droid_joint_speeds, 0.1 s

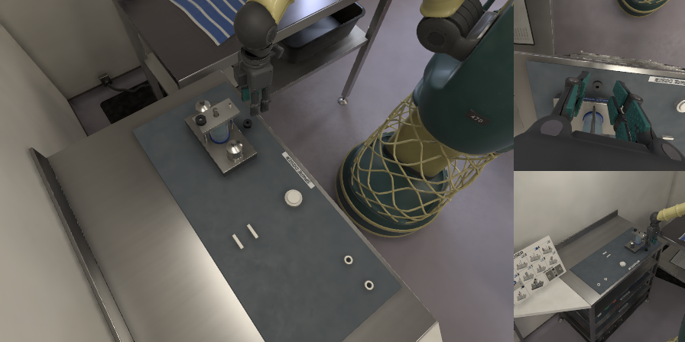R joints 168 29 -12 112 -32 -53 26, 601 -492 109, 0 0 -100, 41 91 0, 42. Torso joints 525. Camera 995 -165 755, -34 -26 -90, -64 76 2

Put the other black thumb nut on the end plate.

[-0.12, 0.14, 0.08, 0.08, -0.34, 0.15, -0.15, 0.62, -0.003]
